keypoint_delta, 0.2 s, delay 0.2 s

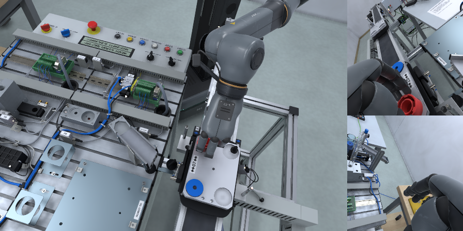R -337 280 815, 0 100 0, -87 0 -49, 96, tips 17 -13 122, 29 106 124, 6 107 125, -18 107 121. L 122 539 263, 0 100 0, 25 0 97, 33, tips 17 -23 123, 26 -72 125, 6 -72 124, -13 -40 59. Camera 1514, 7 85 52, 100 -8 0

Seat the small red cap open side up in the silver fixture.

R500500500 L500486500497501486504501514t501489498i499506499m500507498r500500499
